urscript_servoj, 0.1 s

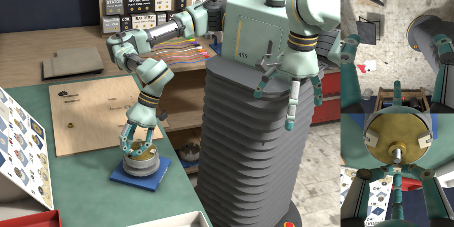R joints 77 27 -80 105 -165 113 162, 577 -103 891, 45 -5 -89, 52 83 21, 13, tips 0 -17 146, 14 8 147, -9 6 145. L joints 128 53 -99 111 -106 128 -76, 401 273 1133, 0 0 -100, 0 -100 0, 142, tips 0 82 147, 71 -41 147, -71 -41 147. Torso joints 328. Base. Camera 1159 589 1601, -62 -57 -54, -68 73 2
servoj([1.3380, 0.4645, -1.4014, 1.8250, -2.8712, 1.9684, 2.8248]) # right
rq_move(231) # right
set_thumb([0.000, -0.017, 0.146]) # right
set_index([0.014, 0.008, 0.147]) # right
set_middle([-0.009, 0.006, 0.145]) # right
servoj([2.2349, 0.9213, -1.7265, 1.9320, -1.8564, 2.2257, -1.3297]) # left
rq_move(0) # left
set_thumb([0.000, 0.082, 0.147]) # left
set_index([0.071, -0.041, 0.147]) # left
set_middle([-0.071, -0.041, 0.147]) # left
set_torso([0.328])
set_base([0.000, 0.000, 0.0000])

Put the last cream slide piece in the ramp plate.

servoj([1.3391, 0.4653, -1.4125, 1.8344, -2.8855, 1.9634, 2.8438]) # right
rq_move(254) # right
set_thumb([0.000, -0.014, 0.145]) # right
set_index([0.011, 0.003, 0.145]) # right
